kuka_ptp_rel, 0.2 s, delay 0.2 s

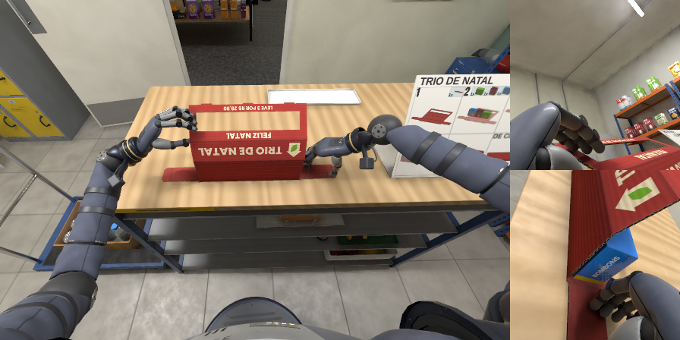R joints 54 60 -66 97 93 -51 -36, 522 -249 918, 0 0 -100, 48 88 0, 59, tips 15 10 125, 21 84 125, 3 84 125, -13 85 122, -27 86 109. L joints 23 23 -8 81 133 -68 -74, 551 127 1073, 14 -95 -27, -23 24 -94, 26, tips 13 -29 124, 21 -65 125, 4 -74 125, -12 -85 121, -28 -67 109. Torso joints 754. Base. Head -5 52. Camera 124 -5 1458, 61 -5 -79, -8 -100 0

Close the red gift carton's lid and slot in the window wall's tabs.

R: GRIP(60.1)
L: PTP_REL {A1 1.12, A2 2.94, A3 -3.60, A4 0.57, A5 -2.18, A6 4.34, A7 12.30}
L: GRIP(25.7)
L: SET_ring({ring_x -0.8, ring_y -1.5, ring_z 0.0})
